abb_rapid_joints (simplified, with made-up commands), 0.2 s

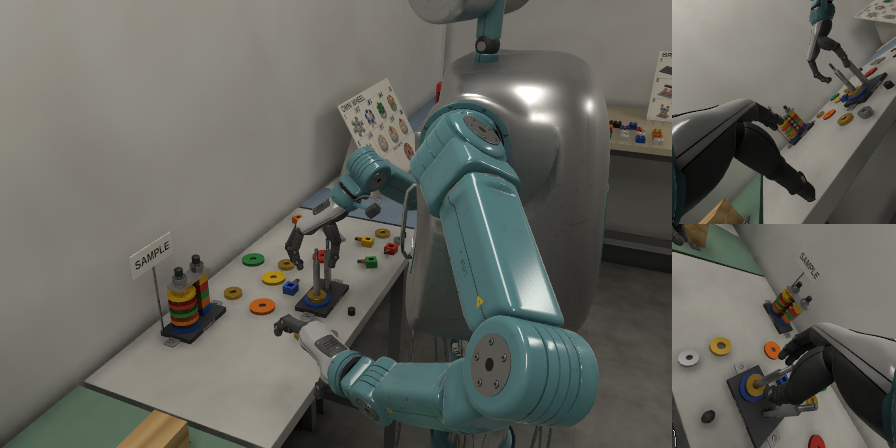R joints 23 17 -55 129 2 -94 39, 352 -18 108, 1 1 -100, 92 39 1, 49, tips 15 15 125, 21 78 126, 4 78 125. L joints -53 60 -6 125 53 24 -22, 274 250 82, 55 -33 -77, -66 40 -64, 96, tips 15 12 123, 21 -106 124, 4 -106 125. Torso joints 352. Base. Camera -36 970 710, 30 -85 -44, -94 -33 0
T_ROB_R: MoveAbsJ [23.4,16.5,-55.5,128.5,2.4,-93.7,38.6], v10, fine, tool0;
T_ROB_R: g_MoveTo 48.6;
T_ROB_R: Set_thumb [15.3,14.7,124.9];
T_ROB_R: Set_index [21.3,78.1,125.7];
T_ROB_R: Set_middle [4.3,78.5,125.4];
T_ROB_L: MoveAbsJ [-52.6,60.1,-6.2,125.2,52.7,24.1,-21.6], v10, fine, tool0;
T_ROB_L: g_MoveTo 96.0;
T_ROB_L: Set_thumb [15.2,12.0,123.1];
T_ROB_L: Set_index [21.2,-105.7,124.2];
T_ROB_L: Set_middle [4.1,-106.2,125.3];
Set_torso [352.3];
Set_base [0.0,0.0,0.0];

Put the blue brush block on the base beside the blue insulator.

T_ROB_R: MoveAbsJ [26.8,13.6,-53.4,132.6,5.0,-102.2,37.5], v200, fine, tool0;
T_ROB_R: g_MoveTo 49.1;
T_ROB_R: Set_thumb [14.7,14.9,124.9];
T_ROB_R: Set_index [21.2,78.2,125.6];
T_ROB_R: Set_middle [4.4,78.5,125.4];
Set_base [-0.1,0.1,0.0];
